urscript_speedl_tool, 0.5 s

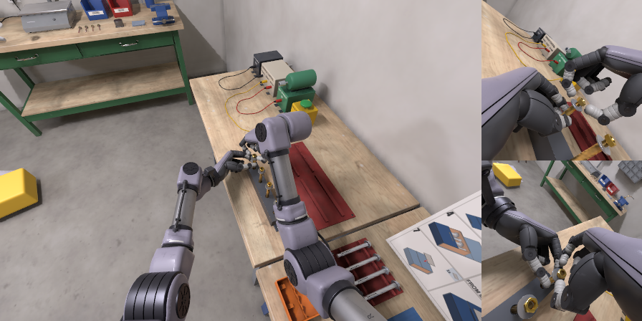R 47 559 458, 1 100 1, -69 0 72, 12, tips 15 27 108, 23 66 110, 5 44 74, -11 40 66, -27 37 59. L 42 587 455, 99 16 2, 2 0 -100, 3, tips 15 -38 124, 21 -56 125, 5 -57 125, -12 -43 55, -28 -40 51. Base. Head -16 52. Camera 1457, 0 78 62, 100 0 0

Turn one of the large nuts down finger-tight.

speedl(in_tool([0.006, 0.006, 0.001, -0.01, -0.01, -1.82]), a=5) # right
rq_move(222) # right
set_thumb([0.000, 0.000, 0.000]) # right
set_index([0.000, 0.000, 0.000]) # right
set_middle([0.000, 0.000, 0.000]) # right
set_ring([0.000, 0.000, 0.000]) # right
set_little([0.000, 0.000, 0.000]) # right
speedl(in_tool([0.000, 0.000, 0.000, 0.00, 0.00, 0.00]), a=5) # left
rq_move(255) # left
set_thumb([0.000, 0.000, 0.000]) # left
set_index([0.000, 0.000, 0.000]) # left
set_middle([0.000, 0.000, 0.000]) # left
set_ring([0.000, 0.000, 0.000]) # left
set_little([0.000, 0.000, 0.000]) # left
set_base([0.000, 0.000, 0.000])
set_head([0.00, 0.00])
